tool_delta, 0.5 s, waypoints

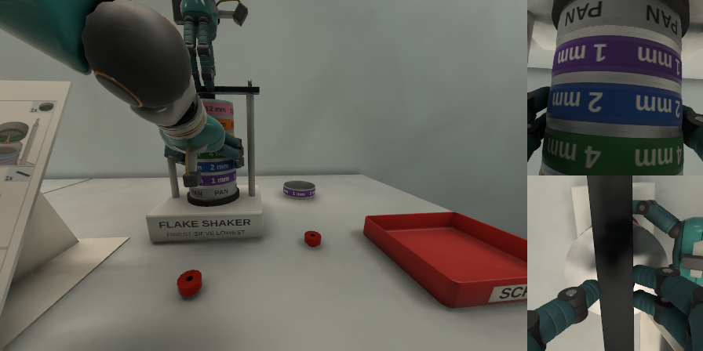R -112 -84 376, 0 100 0, 6 0 -100, 22, tips 0 -19 145, 12 20 146, -12 20 146. L -111 60 369, -5 49 87, -100 2 -7, 93, tips 0 55 146, 12 -55 147, -12 -54 147. Base. Head -16 14. Camera 203, 0 25 97, 100 0 0

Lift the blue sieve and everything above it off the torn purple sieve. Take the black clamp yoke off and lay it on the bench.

R518503452500500500485t500523489i500480492m500480492 L500500500500500500485t500472498i500525499m500523499 B500500500 E501500
